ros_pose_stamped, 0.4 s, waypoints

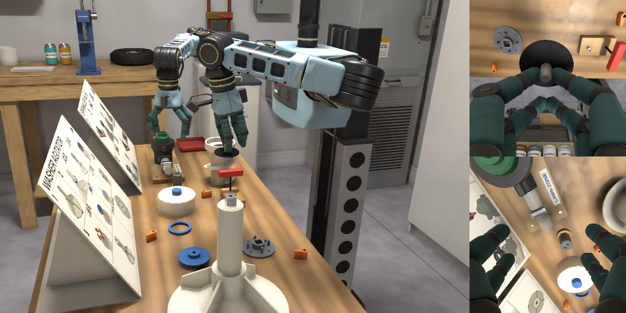R 483 -7 159, 0 0 -100, -90 44 0, 78, tips 19 -47 131, 19 47 131, -19 47 131, -19 -47 131. L 372 320 230, -21 0 -98, 0 -100 0, 7, tips 19 9 130, 19 -14 131, -19 -7 130, -19 4 130. Base. Camera 636 1230 568, -26 -89 -37, -96 27 2
right_pose: {position: {x: 0.4827, y: -0.0074, z: 0.1595}, orientation: {x: -0.531, y: 0.847, z: -0.001, w: 0.001}}
right_gripper: {position: 0.0785}
right_thumb: {thumb_x: 0.0190, thumb_y: -0.0473, thumb_z: 0.1310}
right_index: {index_x: 0.0186, index_y: 0.0474, index_z: 0.1309}
right_middle: {middle_x: -0.0186, middle_y: 0.0469, middle_z: 0.1309}
right_ring: {ring_x: -0.0186, ring_y: -0.0473, ring_z: 0.1309}
left_pose: {position: {x: 0.3721, y: 0.3197, z: 0.2301}, orientation: {x: -0.995, y: -0.001, z: 0.104, w: 0.000}}
left_gripper: {position: 0.0071}
left_thumb: {thumb_x: 0.0186, thumb_y: 0.0094, thumb_z: 0.1304}
left_index: {index_x: 0.0186, index_y: -0.0138, index_z: 0.1309}
left_middle: {middle_x: -0.0186, middle_y: -0.0074, middle_z: 0.1303}
left_ring: {ring_x: -0.0186, ring_y: 0.0043, ring_z: 0.1304}
base: {forward: 0.0000, left: 0.0000, turn_left: 0.000}

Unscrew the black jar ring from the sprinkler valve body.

right_pose: {position: {x: 0.4877, y: -0.0413, z: 0.1645}, orientation: {x: -0.371, y: 0.929, z: -0.001, w: 0.000}}
right_gripper: {position: 0.0886}
right_thumb: {thumb_x: 0.0190, thumb_y: -0.0529, thumb_z: 0.1310}
right_index: {index_x: 0.0186, index_y: 0.0531, index_z: 0.1310}
right_middle: {middle_x: -0.0186, middle_y: 0.0525, middle_z: 0.1309}
right_ring: {ring_x: -0.0186, ring_y: -0.0531, ring_z: 0.1310}
left_pose: {position: {x: 0.3720, y: 0.3189, z: 0.2304}, orientation: {x: -0.995, y: -0.001, z: 0.102, w: 0.000}}
left_gripper: {position: 0.0000}
left_thumb: {thumb_x: 0.0186, thumb_y: 0.0034, thumb_z: 0.1281}
left_index: {index_x: 0.0186, index_y: -0.0054, index_z: 0.1278}
left_middle: {middle_x: -0.0186, middle_y: 0.0014, middle_z: 0.1262}
left_ring: {ring_x: -0.0186, ring_y: -0.0041, ring_z: 0.1261}
base: {forward: 0.0001, left: -0.0003, turn_left: 0.000}
